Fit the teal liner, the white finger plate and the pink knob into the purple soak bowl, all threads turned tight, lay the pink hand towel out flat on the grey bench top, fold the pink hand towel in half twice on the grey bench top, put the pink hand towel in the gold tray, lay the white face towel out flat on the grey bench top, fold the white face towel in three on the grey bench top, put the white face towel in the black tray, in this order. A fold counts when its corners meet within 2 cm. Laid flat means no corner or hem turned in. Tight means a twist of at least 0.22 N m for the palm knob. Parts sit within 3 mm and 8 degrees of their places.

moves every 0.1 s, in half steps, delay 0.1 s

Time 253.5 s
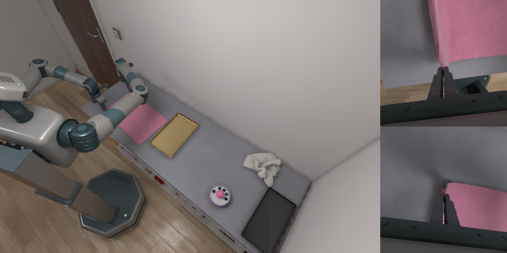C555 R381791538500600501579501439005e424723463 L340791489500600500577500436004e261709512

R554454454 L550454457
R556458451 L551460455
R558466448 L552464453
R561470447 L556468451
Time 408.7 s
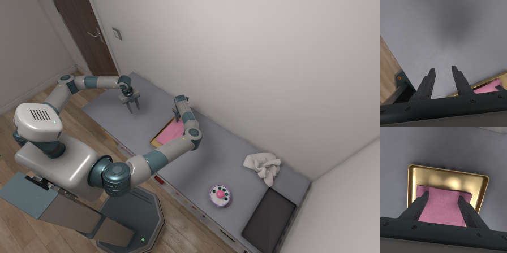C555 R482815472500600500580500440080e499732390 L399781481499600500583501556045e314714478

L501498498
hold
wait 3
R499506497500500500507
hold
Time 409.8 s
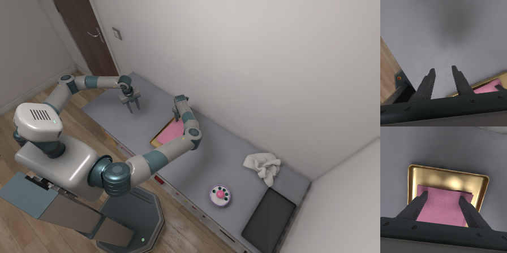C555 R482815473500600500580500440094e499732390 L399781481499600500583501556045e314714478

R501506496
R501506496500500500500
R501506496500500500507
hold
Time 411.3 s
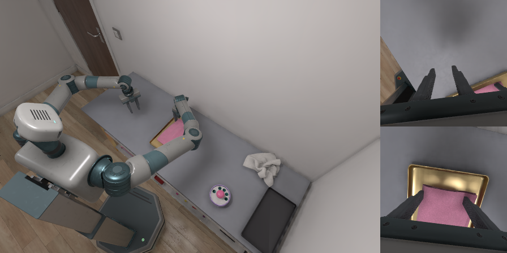C555 R482814472500600499580499440108e499731390 L399781481499600500583501556045e314714478

R523460484490500510500
R535464481485502514500
R543472476480502518500
R545478473477502518500
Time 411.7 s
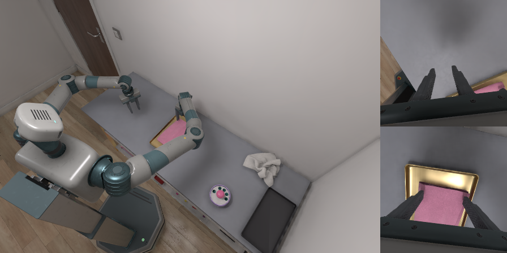C555 R488808469493599492580501439108e500728390 L399781481499600500583501556045e314714478

R543480474477500518500
R535484478483500515500
R524486483488500511500
R514490487
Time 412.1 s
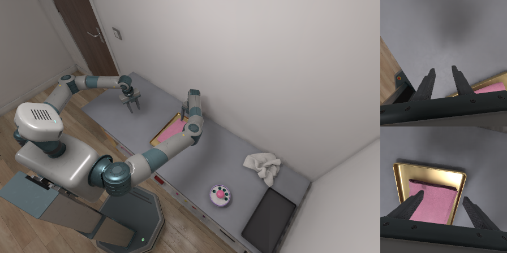C555 R495806465482597481579502439108e498725394 L399781481499600500583501556045e314714478

hold
hold
hold
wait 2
R499498497
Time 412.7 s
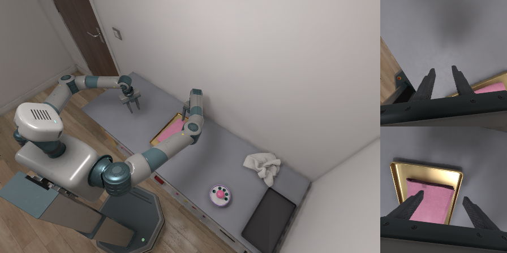C555 R496805465482596479579502439108e497725395 L399781481499600500583501556045e314714478

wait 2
R494488501502508497494 L504498505500494500500
R490478510506514492483 L508498513500490500500
R486462517512524486500 L514500522500484500500
R484452520514530483490 L519500528500480500500
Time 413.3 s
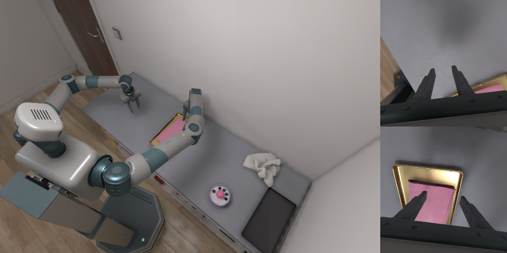C555 R494802467485597484575501434091e500724393 L400781483499600500580501560045e316714478

R482444522515536481500 L522498532501476498500
R480444525515536481489 L522496532503474499500
R479444527515536481500 L520498534503474499500
R475446529514536483495 L520500534500476500500
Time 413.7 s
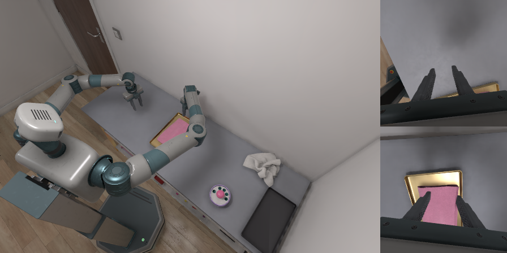C555 R491793471494600495559500419070e504720389 L404781489499600500570501572045e320714478

R463456535509540487500 L520500534500476500500
R452468545505542493495 L519498535500476500500
R442478552502544497500 L520496534503474499500
R439482553501544498496 L519496535503474499500
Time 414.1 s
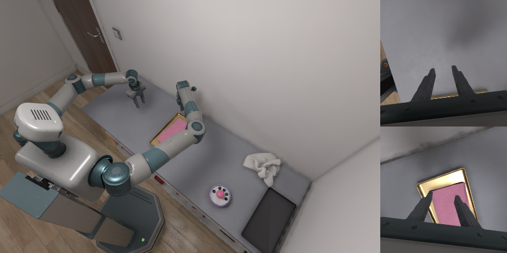C555 R484787479499600500537500407060e500718394 L408781495499600499558501581045e325714478

R437484552500544500500 L520496534503474499500
R437484552500544500495 L522496535501476498500
R438484554500544500500 L520498534501476498500
R438484554500544500497 L522498532501476498500
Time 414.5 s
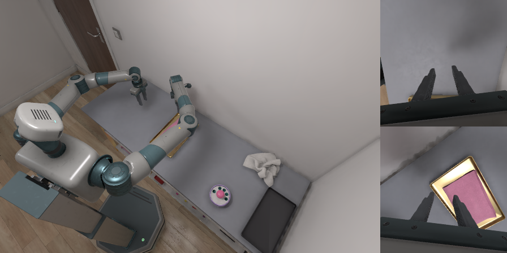C555 R474784488499600500510500401051e490717404 L412781502499600500545501589045e330713477

R443484551501540498500 L518500530502478501500
R449486542501536498500 L515500527502480501500
R458488532501528498500 L512498521502484501500
R468490524500522500500 L509498516501486498500
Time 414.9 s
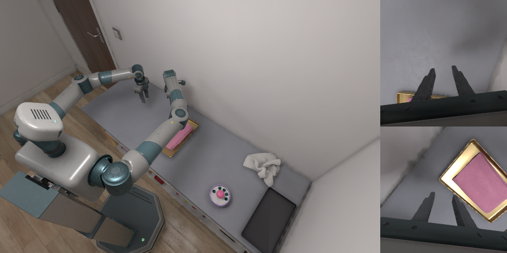C555 R465782497500600500487500401048e479714412 L415782507499600500533501594045e336713476

R481492514
R491494506500506500503 L502498501
hold
R499498497503500499494
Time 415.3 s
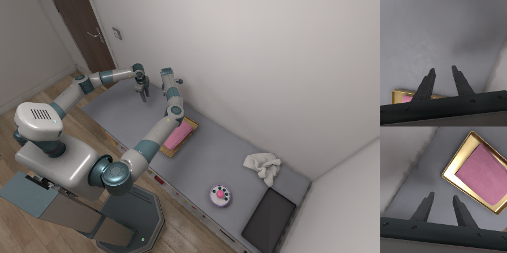C555 R462781499500600500482499402051e476713414 L416782508500600500530500595045e337713476

R501498496
hold
R501498496500500500500
hold
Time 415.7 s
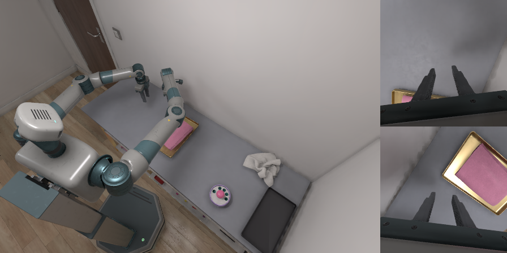C555 R462782499500600501482501402046e477714414 L416781508500600500530500595045e337713476

hold
hold
B500497498
B498487492
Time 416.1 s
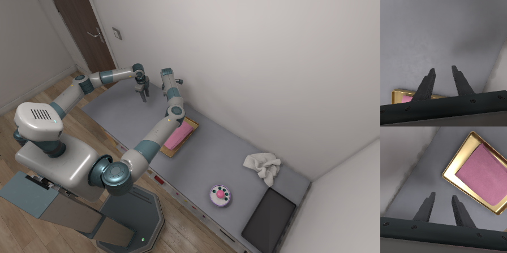C555 R463782499500600500482500402046e477714414 L416782508500600500530500595045e337713476

L502498497 B496474483
B493461475
B491450468
B490442463
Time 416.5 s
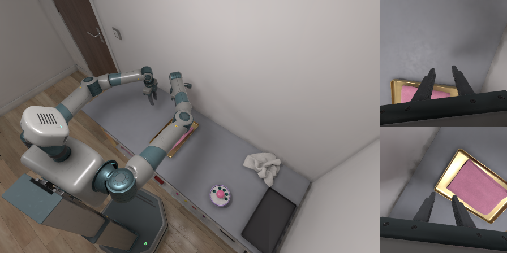C555 R486782483500600500475500403046e495714397 L440782495500600500537500593045e360713469

B489438461
R494496498 B489438461
B489441462
B491447465
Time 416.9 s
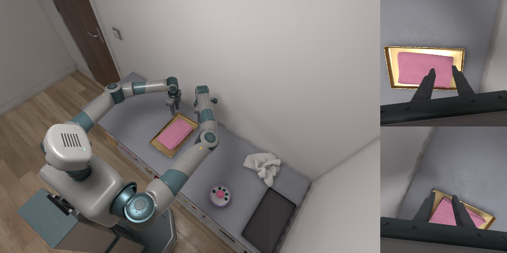C555 R524782452500600500464500407046e522714366 L480782470499600500547500588045e396713453

B492456471
R494498501 B495468479
B497482488
B499492494
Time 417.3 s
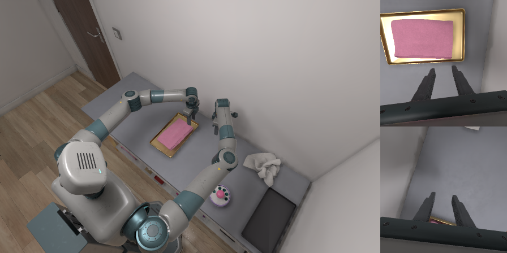C555 R544781432499600501458501409046e536714348 L501781453499600501553500585045e416713442

B501489492
B503476485
B504462477
B504450470
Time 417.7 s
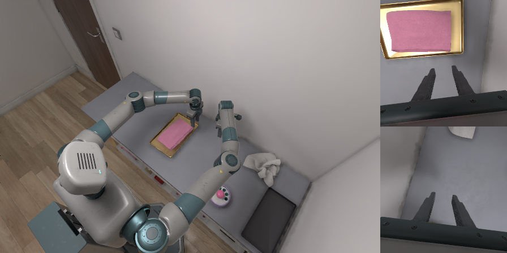C555 R554781424501600500455500411046e545714337 L513782446500600499556500583045e429713436

B504441464
B504437462
B504437461
B504440463
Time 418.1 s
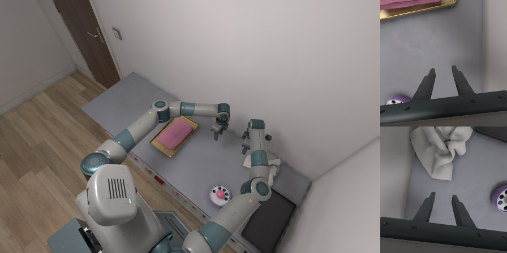C555 R590782390500600500445500416046e570714306 L551782416499600500565500576045e465713418

B504445466
B503454471
B503465477
B502479486
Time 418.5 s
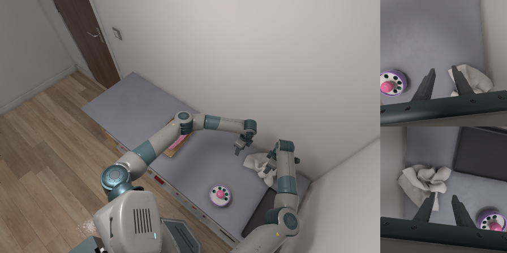C555 R614782361500600501438500421046e587714280 L578782391499600501571500570045e492713400

B501492494
hold
hold
hold
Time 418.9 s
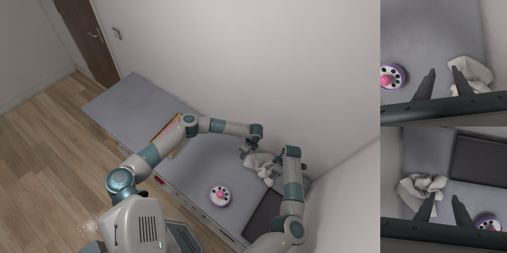C555 R615781360500600500437500422046e588714278 L579782390500600500572500570045e494713399

hold
hold
hold
hold
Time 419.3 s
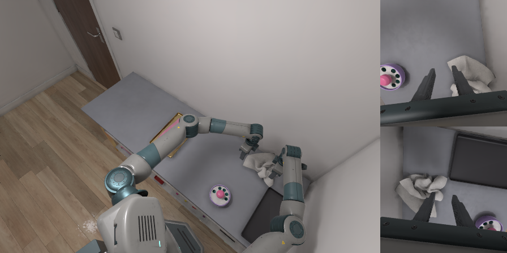C555 R616782359500600500437500422046e588714277 L580782389499600500572500570045e495713398

hold
hold
hold
hold
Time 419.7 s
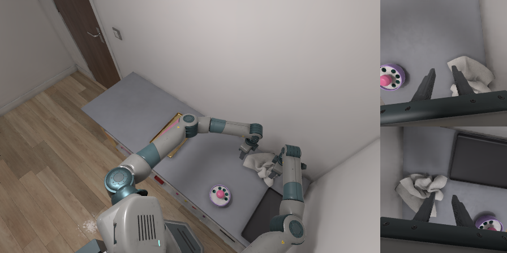C555 R616782359500600500437500422046e588714278 L579782389500600500572500570045e495713398

R498500496 L498500499
R497510498e493512510 L498510499e506514495
R497526498e493528510 L497526498e506530495
R497544498e493544510 L497544498e506546495
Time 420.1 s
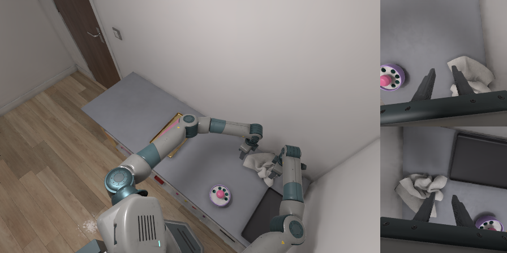C555 R616783359500600500437500422046e588716278 L579784389500600500572500570045e495715398

R499558497e493554510 L498558499e507556493
R499558497e493556510 L498558499e507558493
R499554497e493554510 L499554497e507556493
R497548498e493552510 L499548497e506554495
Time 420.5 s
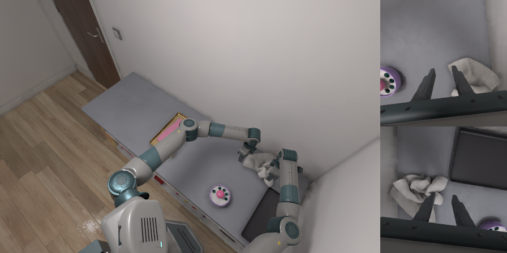C555 R616794359500600500437500422046e588725278 L580794389499600500572500570045e495724398

R497548498e493552510 L497548498e506554495
R497544498e494550508 L498544499e506550495
R498534499e496542509 L498534499e505544496
hold
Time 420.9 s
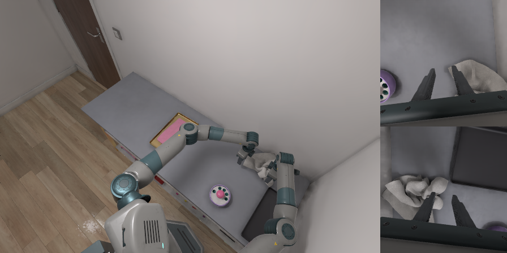C555 R616802359500600500437500422046e588734278 L580802389500600500572500570045e495733398

hold
R498496496
hold
hold
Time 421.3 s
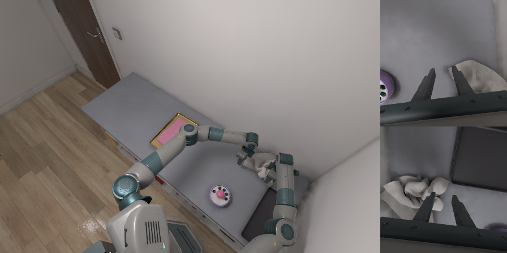C555 R616803359500600500437500422046e588735277 L579803389500600500572500570045e495734399

hold
R498500496501502498500 L504504498501496498500
R496502492501504498500 L510510500501492498500
R497506486502506497500 L517516500504486498500
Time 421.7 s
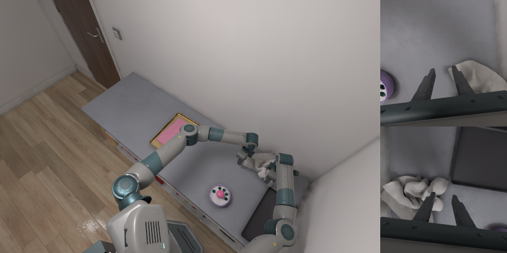C555 R616803359501600501437501423046e589735277 L580804389500600500570500571045e495735398

R499510484504508498500 L524522500505484496500
R501510481505508496500 L530526499505482496500
R501510481505508496500 L532528500505480496500
R500510483505508496500 L530526502505480496500
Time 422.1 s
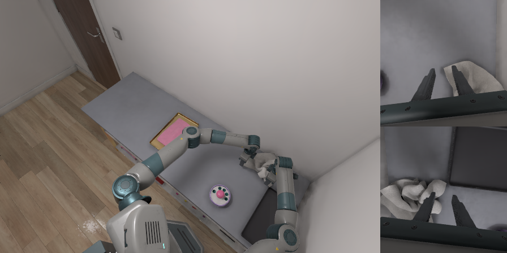C555 R616805356503600503433504426046e591738271 L585808390501600503562497578045e499736394

R501512484504508498500 L528526502506480495500
R499508487502508497500 L522520503503484495500
R500506490 L516516501502488497500
L509506501
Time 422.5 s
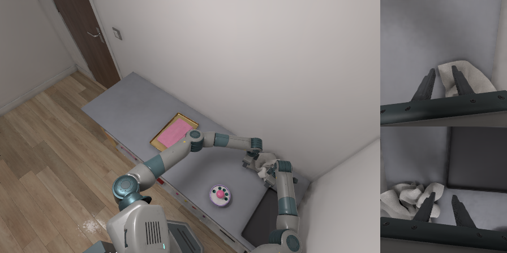C555 R617807354505600505430507429046e593739268 L590812390503600505554494584045e502738390

hold
hold
L498498499501500498500
hold
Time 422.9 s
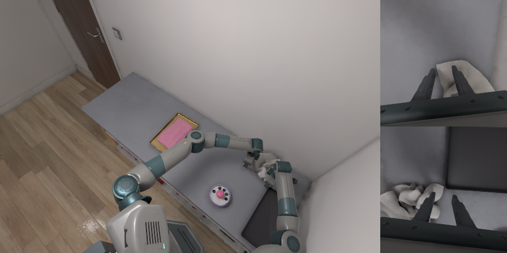C555 R617807354505600505430507429046e593740267 L591813390503600506553493585045e503738390

hold
R498504499 L497502498
R499512502 L497506498
R504522505 L497510498
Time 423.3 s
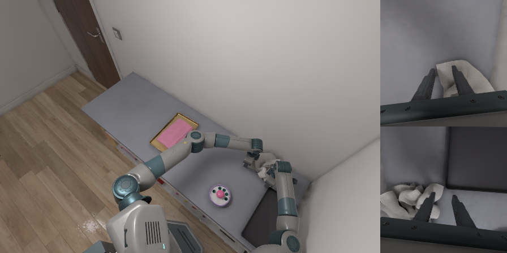C555 R617808354505600504430507429046e593740268 L591814390504600506553493585045e503739390

R507528507 L498514499
R510530510 L498514499
R510530510 L498516499
R509530511 L498516499
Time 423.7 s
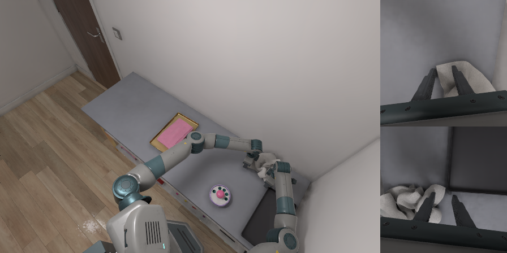C555 R619814356505600504430506429046e590742271 L591816390504600506553493585045e503740389

R508532510 L498516499
R505528506 L498514499
R502522504 L499508497
L499504497
